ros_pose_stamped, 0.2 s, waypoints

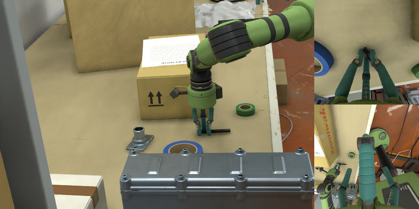R 413 10 311, 0 0 -100, 0 -100 0, 102. L 313 416 12, 0 0 -100, 76 -66 0, 19. Camera -765 1335 770, 74 -52 -42, -60 -79 -9
right_pose: {position: {x: 0.4125, y: 0.0096, z: 0.3107}, orientation: {x: 1.000, y: 0.000, z: 0.000, w: 0.000}}
right_gripper: {position: 0.1019}
left_pose: {position: {x: 0.3135, y: 0.4157, z: 0.0122}, orientation: {x: 0.910, y: 0.415, z: 0.001, w: 0.001}}
left_gripper: {position: 0.0191}

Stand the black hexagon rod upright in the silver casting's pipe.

right_pose: {position: {x: 0.4131, y: 0.0100, z: 0.3106}, orientation: {x: 1.000, y: 0.000, z: 0.000, w: 0.000}}
right_gripper: {position: 0.1020}
left_pose: {position: {x: 0.3135, y: 0.4167, z: 0.0172}, orientation: {x: 0.910, y: 0.415, z: 0.001, w: 0.001}}
left_gripper: {position: 0.0122}
